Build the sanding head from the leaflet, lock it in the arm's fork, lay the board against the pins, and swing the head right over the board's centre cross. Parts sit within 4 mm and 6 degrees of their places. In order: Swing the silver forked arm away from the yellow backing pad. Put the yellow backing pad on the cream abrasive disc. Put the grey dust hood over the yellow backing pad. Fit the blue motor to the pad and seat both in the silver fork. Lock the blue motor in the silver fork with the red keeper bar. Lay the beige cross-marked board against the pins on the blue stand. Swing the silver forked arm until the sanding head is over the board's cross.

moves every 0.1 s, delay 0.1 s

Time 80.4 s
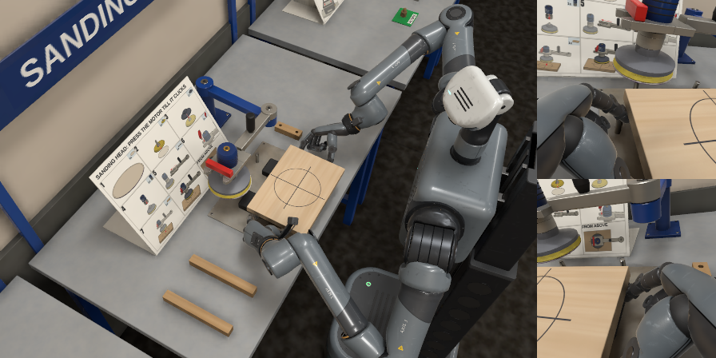C553 R540801498465571439418507556052t514500624i528593626m506543572r487541564e641728560 L505799438535571561590492457052t514500624i528407626m506456571r487459563e573798341

Ri500498500r500500499 L500503501t502497500i500503500
Rt502500500i500499500 Lt502501500i500499500m500500497r500499497
R501503499t502499500i500501500 L500504501t502504500i500497500r500499499
R503511505499499500500t502498500 L504512506i500496500m500500501r500500501
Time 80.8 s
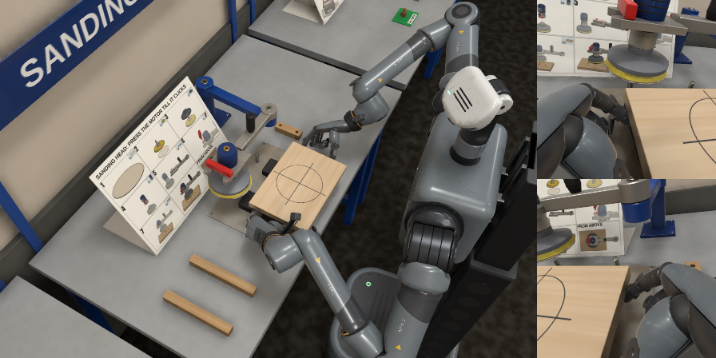C553 R541801500465571439418508556051t515501624i528592626m506543571r487541563e643726560 L506799440535571561590492457046t515496624i527411626m506456568r487459560e573798341

R502519511499499499500m500500501r500500501 L504520511500499499500t502504500r500501503
R491518514 L493518515i500497499m500500503
R479511515i500501500 L480512517m500500503r500500503
R472506515m500500501r500500501 L473508516
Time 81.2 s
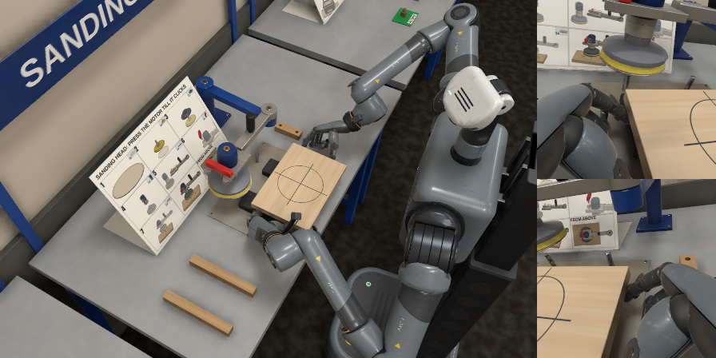C553 R540806504466571438417509556053t514499624i528593626m506543572r487541564e642728560 L506804444535571561590492458051t514500624i528408626m506456569r487459562e572800344

R470505513 L472507514i500498500m500500502r500500502
R474506507i500500499e479509504 L475509508t502502500
R478508501t503501501i500498500r500500499e479509503 L478511502m500500502
R480508498m500500499 L481510499r500500501
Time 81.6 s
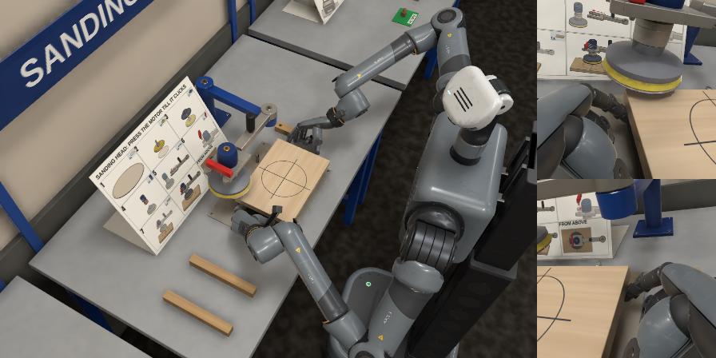C553 R529809510466571438417509555053t514499624i528594626m506543572r487541565e634733562 L494806450536571561590491458052t514500624i528406625m506456572r487459564e562801350

R483507497i500500501 L484509498i500499500
R487505496t502500500i500501500 L487507497
R490504495t503503500i500498500 L491506497499500500500
R494506496t503507500i500493500m500501498r500500498 L496508497
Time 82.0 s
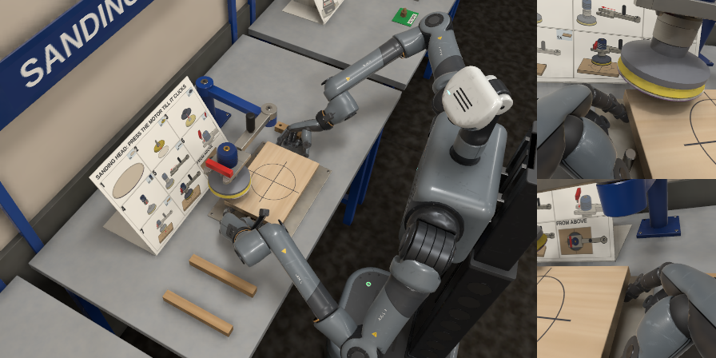C553 R521811509467571438417509555053t514499624i528593626m506543572r487541564e627737563 L487809449535570562590492458053t514501624i528406625m506457573r487459565e558800352

R498508497t503512501i499489500m500500497r500500497 L499510497t503500500
R500507497t503506501i500494500m500500497 Lt503498500i500502500m500500499r500500499
Rt501500500i500500501m500500497r500500497 Lt502497500i500503500m500500498r500500498
R500502497t501495500i501505500m500500497 L500504499t501498500i500502500
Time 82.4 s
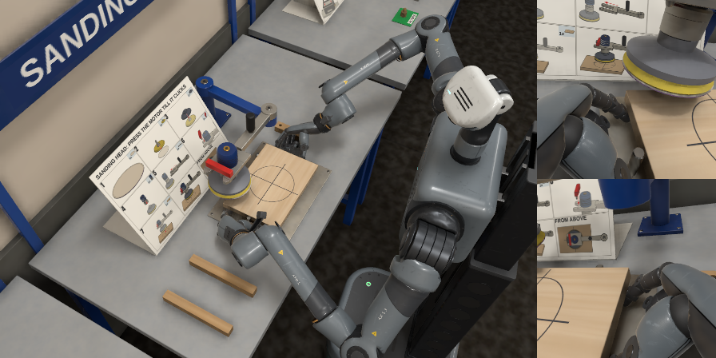C553 R520813509466571438417509556040t516508625i527585626m506544569r487541561e626739563 L486811448536571561590491457054t516501624i528406625m506457573r487459565e558800352

Rt501494500i501505500m500501498r500501499 L500504499t501500500
Rt501494499i501504499m500500501r500501501 Lt500504500i500497500m500500503r500500503
Ri501504499m500500503r500500502 Lt500505500
Rt501496499r500499503 Li500497500
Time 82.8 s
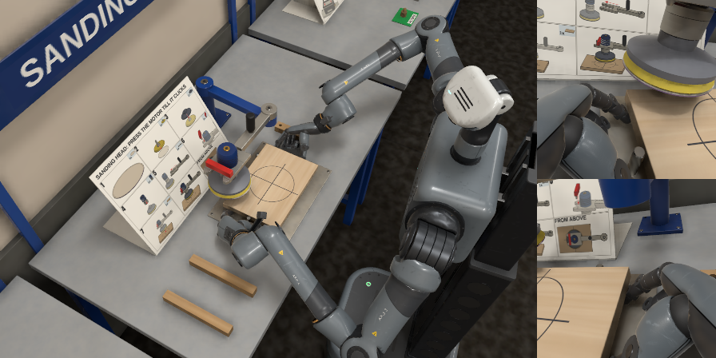C553 R520813509466571438418509556048t516503625i527590626m506544567r487541560e626740563 L486811448535571561590491458052t517501624i528407625m506457572r487459564e558800352

Ri500503500m500500503r500499503 L499503498t500501500
Rt501497500i500503500m500500503 Lt500499500
Rr500500502 L500503499
Rm500500502
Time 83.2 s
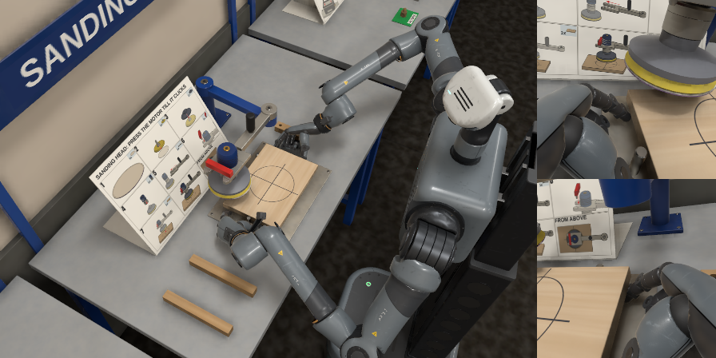C553 R520813509466571438417509556052t515500624i528593626m506544571r487541563e626740563 L485811448535571561590491458057t517504624i528404625m506457574r487459567e558800352

hold
R503501503m500500501r500500501 L498503495
R509501511m500500501 L496502486
R515496514t501499500r500500501 L496496482
R518486510t500498500i500502500m500500502r500500502 L499484484
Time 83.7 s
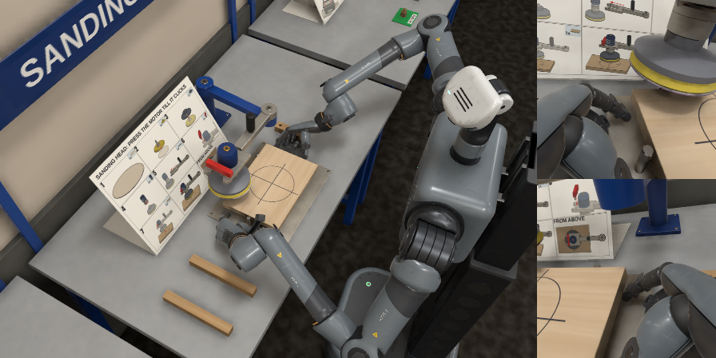C553 R522813511466571438417509556054t516499624i528594625m506544573r487541565e628738563 L484811445535571561590491458056t517503624i528404625m506457574r487459567e559799350

R520474504 L502473487500501500500
R521464498 L503467488500503500500
R518458494502499499500 L504465487500506500500
R513454490506499498500 L505464486500509500500
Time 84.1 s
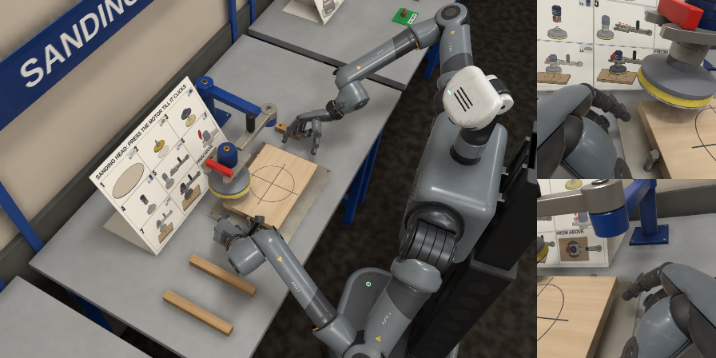C553 R530801513466571438417509556057t516497624i528596625m506544575r487541567e639727560 L485800439536571560589491456056t517503624i528404625m506457574r487459567e557796346

R508452488510498496500 L504467486500510499500
R502452486514496494500 L503474488501509499500
R497452485516496493500 L502484492501506500500
R493451485517496493500
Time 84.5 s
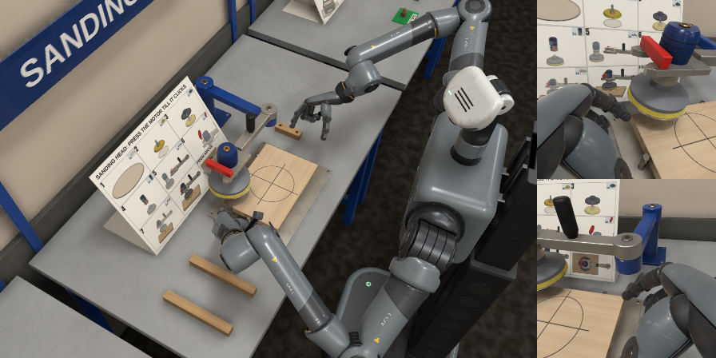C553 R534780509471581448416505555057t516497624i528596625m506544575r487541567e646719557 L487785433544571555583491445056t517503624i528404625m506457574r487459567e552790344

R487454485518497492500e459493507 L500502499
R479457484518498492500
R469462483517498492500
R459469483515499492500
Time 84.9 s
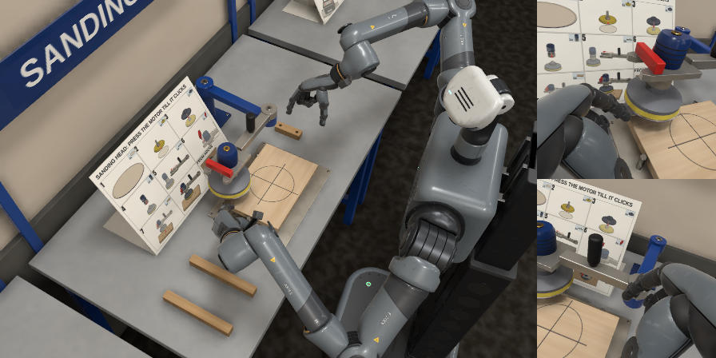C553 R529758503483594470414501552057t516497624i528596625m506544575r487541567e630716559 L488783432545571554582492443056t517503624i528404625m506457574r487459567e551789343

R452476484514501493500
R450482484513501494500
R453486486511501494500
R460490489509501496500
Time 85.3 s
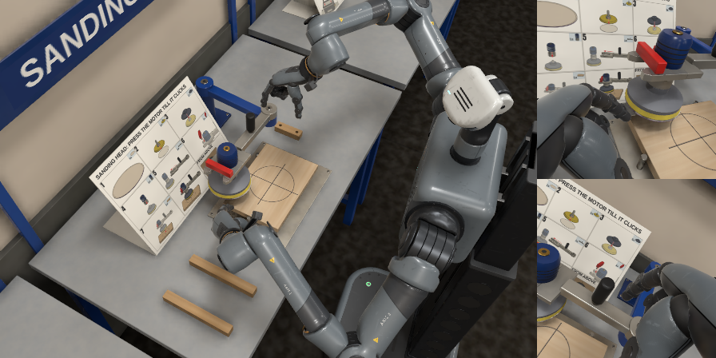C553 R510746497495599490414501552057t516497624i528596625m506544575r487541567e598711551 L487783432545571554582492443056t517503624i528404625m506457574r487459567e551789343

R472494492507501498500
R488499497
hold
hold
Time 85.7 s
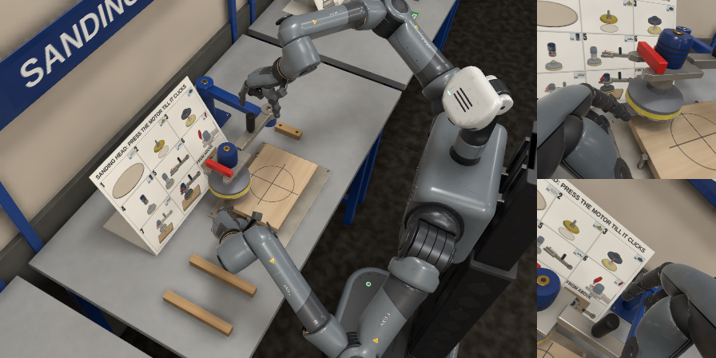C553 R498742494501600500415501553057t516497624i528596625m506544575r487541567e584708541 L487783432545571554582492443056t517503624i528404625m506457574r487459567e551789343

hold
hold
R499503499
R499503499
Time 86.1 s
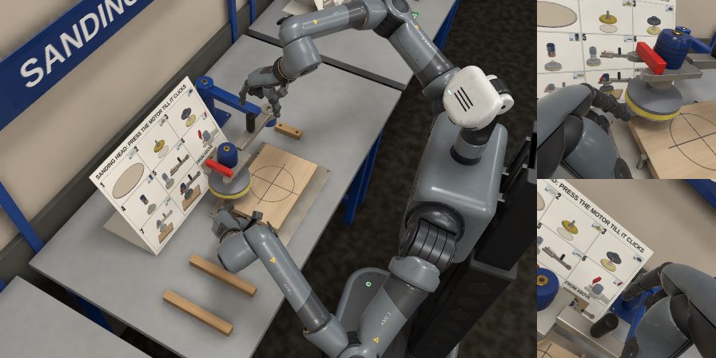C553 R498742494500600500415500553057t516497624i528596625m506544575r487541567e585708542 L488783432545571554582492443056t517503624i528404625m506457574r487459567e551789343

hold
hold
hold
Rt500499500i500501500m500500505r500499501
Rt500496499i500505499m500503520r500498513
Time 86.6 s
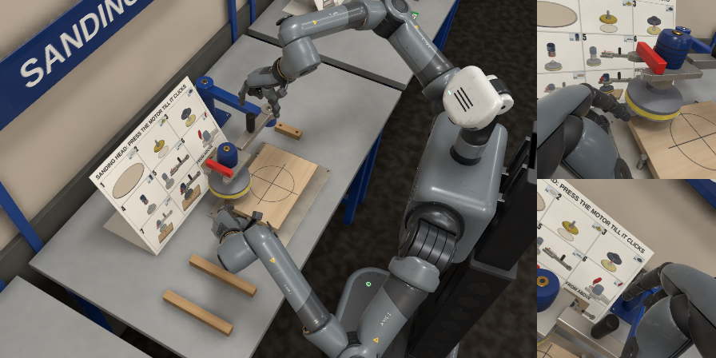C553 R498742494500600500415500553057t516497624i528596625m506544575r487540567e584708541 L488783432545571554582492443056t517503624i528404625m506457574r487459567e551789343

Rt500493499i501508499m500524541r500508537
Rt501492498i501508498m500555543r497544552
Rm500553528r495561540
Rm500536508r496551516
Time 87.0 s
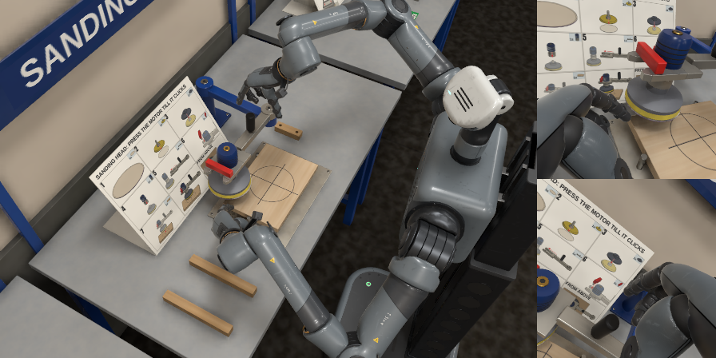C553 R498742494500600500415500553086t517489622i529604624m506579623r486562616e584708541 L488783432545571554582492443056t517503624i528404625m506457574r487459567e551789343

Ri500501500m500518500r498524501
Rt500499500m500509499r499513498
Rr499509499
hold
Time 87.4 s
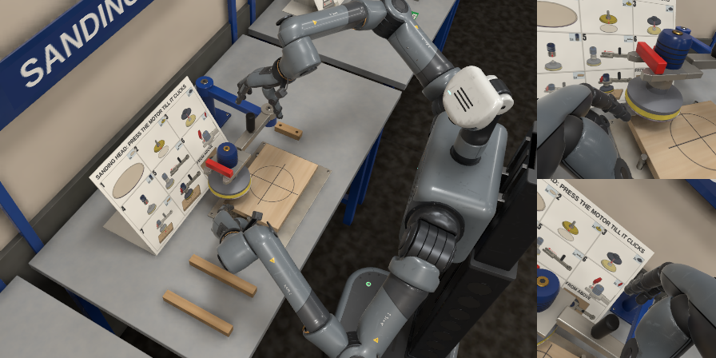C553 R498742494500600500415500553096t517487622i529606623m506606625r482603622e584708541 L488783432545571554582492443056t517503624i528404625m506457574r487459567e551789343

hold
hold
R493514504500501499500t500503501i500497501m500497500r500497500
R486526508500502499500t500509502i499492501m500491500r501491500
R485533509t500511502i499489501m500488500r501489500
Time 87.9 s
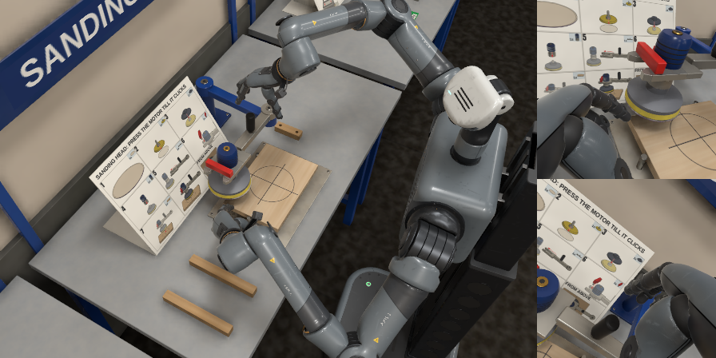C553 R497744495500600500415500553096t517487622i529605624m506607625r482606621e584709541 L488783432545571554582492443056t517503624i528404625m506457574r487459567e551789343

R488533507t500511501i499488500m500488500r501490499
R494529504500501501500t500512500i499489500m500488500r501490499
R498523501t499510500i499489500m500488500r501489500
R500514501t499510500i499488500m500488500r501488500
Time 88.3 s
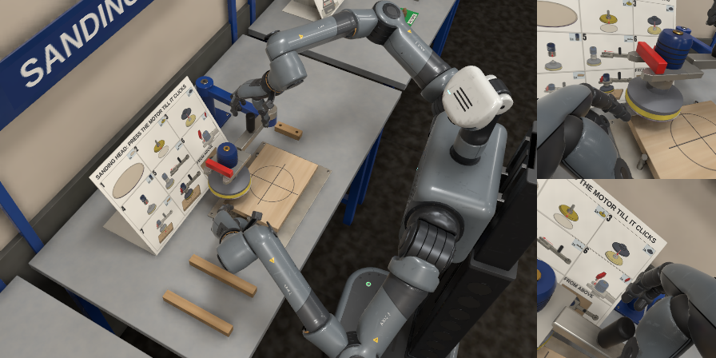C553 R492756498501600500416501555073t517502624i528590625m506592625r483593621e581714542 L487783432545571554582492443056t517503624i528404625m506457574r487459567e551789343

R500507500t500511500i499489500m500488500r501488500
Rt500510500i499488500m500488500r501488500
Rt500509500i499488500m500488500r501488500
Rt500509500i499488500m500488500r501488500
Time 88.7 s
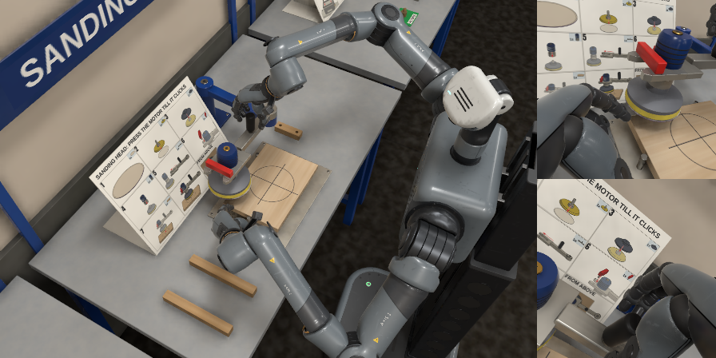C553 R492760498500600500416500555045t517514624i526576625m506576625r485578621e581715542 L487783432545571554582492443056t517503624i528404625m506457574r487459567e551789343

Rt500510500i499487500m500488500r501488500
Rt500511500m500488500r501488500
Rt500512499i500499499m500500499r500495500
Rt500503499i500495499m500498499r501494500
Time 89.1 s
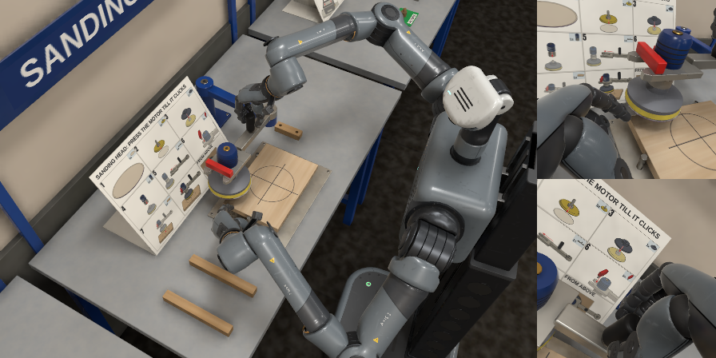C553 R491759498500600500417500555021t517526624i525564626m506563626r486563621e581715542 L487783432545571554582492443056t517503624i528404625m506457574r487459567e551789343

Rt501512495i499489496m500495497r500495500
Rt503522491i498480493m500489496
Rt503528488i498477491m500488495
Rt503528489i498479492
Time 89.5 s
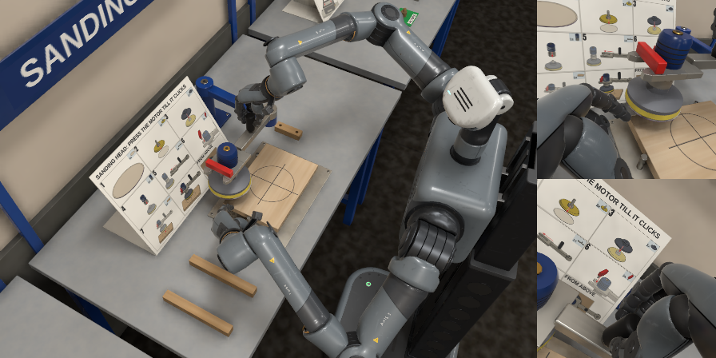C553 R491760498500600500417500555018t517529623i525563625m506563625r487556621e581715542 L487783432545571554582492443056t517503624i528404625m506457574r487459567e551789343

Rt503525491i498481493m500490496
Rt504528490i498479492m500489496
hold
R502502500
R506502502500496500500t504528489e507497505
R511502504500492500500
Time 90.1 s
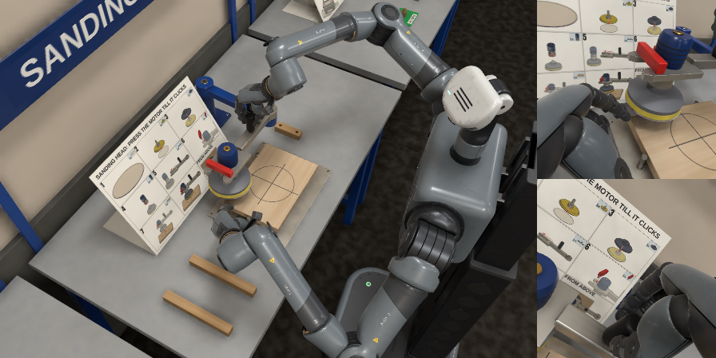C553 R492760498500600500416500554017t517530623i525563625m506563625r487555621e581715542 L487783432545571554582492443056t517503624i528404625m506457574r487459567e551789343

R517502506499489499500
R521502507499486499500
R521502508500485500500
R520502508500486500500
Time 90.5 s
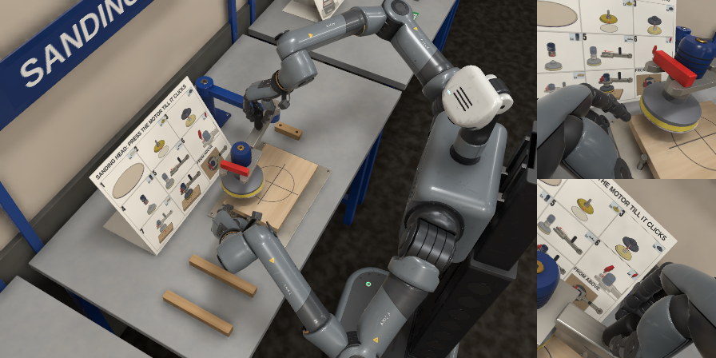C553 R498760501500600500408500539017t517530623i525563625m506563625r487555621e589715548 L487783432545571554582492443056t517503624i528404625m506457574r487459567e551789343

R519502509500486500500
R519502509500487499500
R516502509499489499500
R513502507499491500500
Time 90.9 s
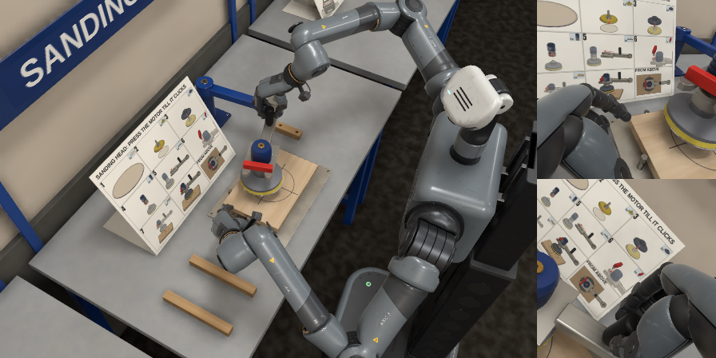C553 R506760505500600500402500520017t517530623i525563625m506563625r487555621e599717554 L487783432545571554582492443056t517503624i528404625m506457574r487459567e551789343

hold
R503502500
hold
hold
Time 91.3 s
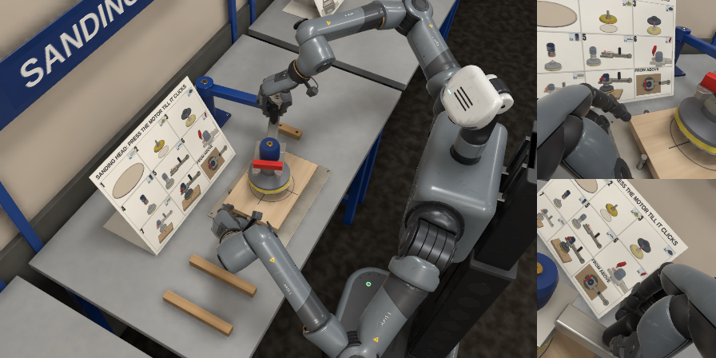C553 R508760506500600500401500514017t517530623i525563625m506563625r487555621e604718556 L487783432545571554582492443056t517503624i528404625m506457574r487459567e551789343

R503502500500497499500
R505502500500495499500
R505502500
Rt503527490i498478491m500488495
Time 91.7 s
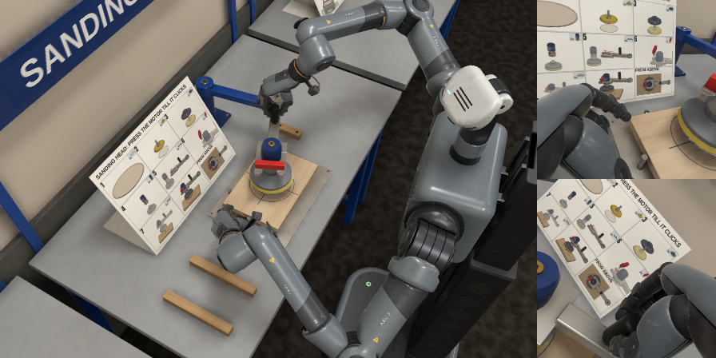C553 R509760506500600500401500510017t517530623i525563625m506563625r487555621e605718557 L487783432545571554582492443056t517503624i528404625m506457574r487459567e551789343

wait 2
Rt501514496i499489497m500494498
R501503500t500501500i500501500m500500501
Rt500499500m500501500r500501500
R500501500t500499500i500501500m500502500r500502500
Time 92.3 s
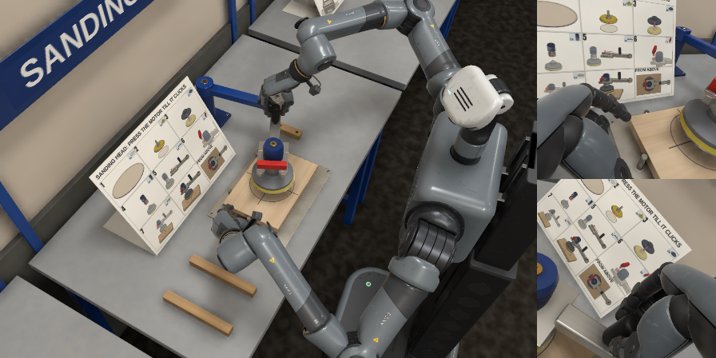C553 R509759506500600500400500510019t517528623i525564626m506564626r487555621e605718557 L487783432545571554582492443056t517503624i528404625m506457574r487459567e551789343

R500492500t500498500i500501500m500502499r500503500
R501480500t500500499i500500499m500500499r500501500
R504472501t500495499i501507499m500505499r499507500
R510469502t500490500i501512499m500510499r498518500
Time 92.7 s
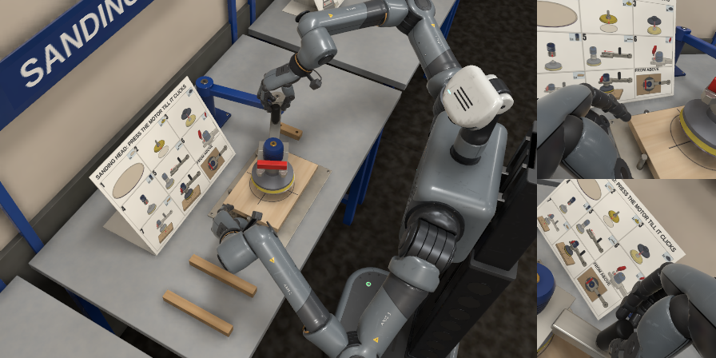C553 R510753506501600500400501510023t517527623i525566625m506566625r486558621e605717556 L487783432545571554582492443056t517503624i528404625m506457574r487459567e551789343

R523474503t500485501i501515500m500515500r498522500
R535482505t500483501i501515500m500516500r498517500
R540487507t500483500i501515500m500516500r498517500
R541489507t500489500r499513500
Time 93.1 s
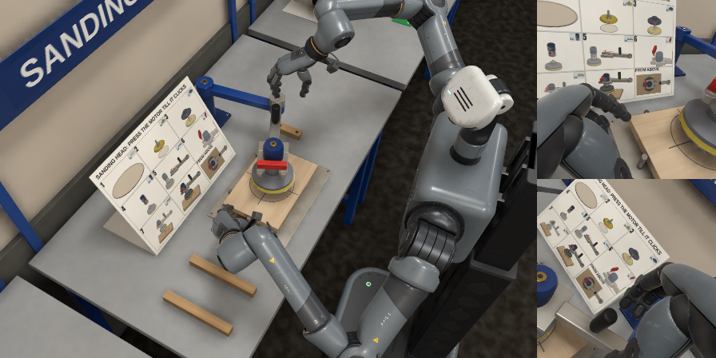C553 R521742508500600500400500510057t517510624i527583625m506583625r484580621e613714557 L487783432545571554582492443056t517503624i528404625m506457574r487459567e551789343

R534491505
R525494504
R513499502
hold
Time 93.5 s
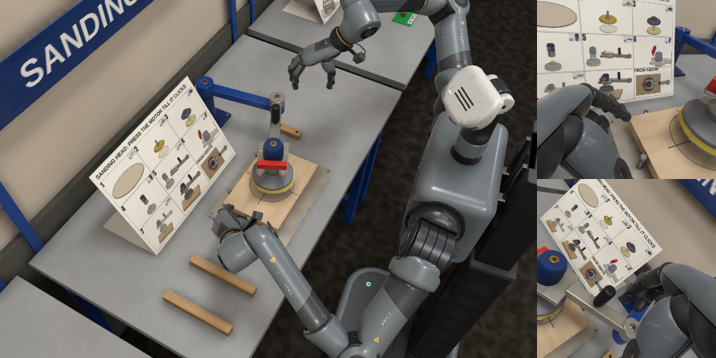C553 R534737510500600500400500510073t516502623i528591625m506591624r483591621e628713558 L488783432545571554582492443056t517503624i528404625m506457574r487459567e551789343

hold
hold
hold
hold
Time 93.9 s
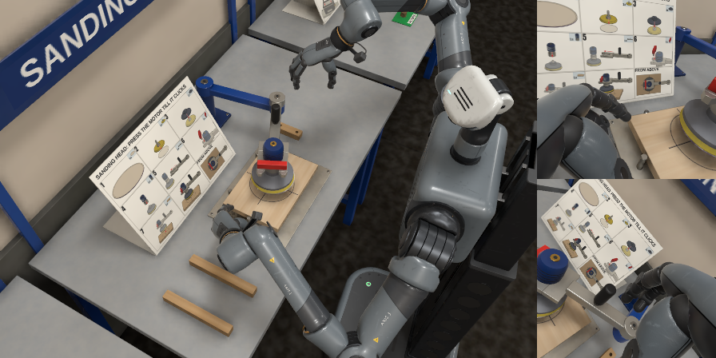C553 R534737510501600500400501510073t516502623i528591625m506591624r483591621e629713558 L487783432545571554582492443056t517503624i528404625m506457574r487459567e551789343

hold
hold
hold
hold
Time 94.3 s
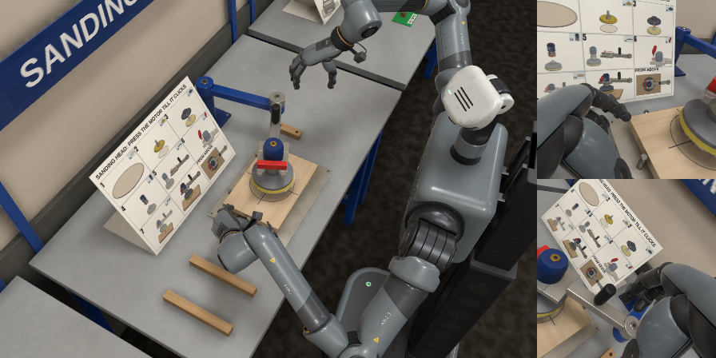C553 R534737510501600500400501510073t516502623i528591625m506591624r483591621e629713558 L488783432545571554582492443056t517503624i528404625m506457574r487459567e551789343

hold
hold
hold
hold
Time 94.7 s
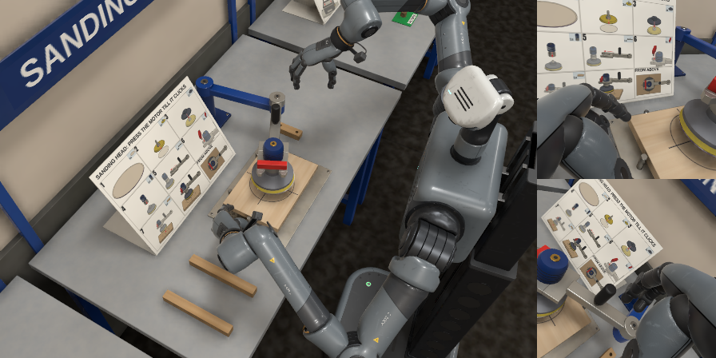C553 R534737510501600500400501510073t516502623i528591625m506591624r483591621e628713558 L488783432545571554582492443056t517503624i528404625m506457574r487459567e551789343

done
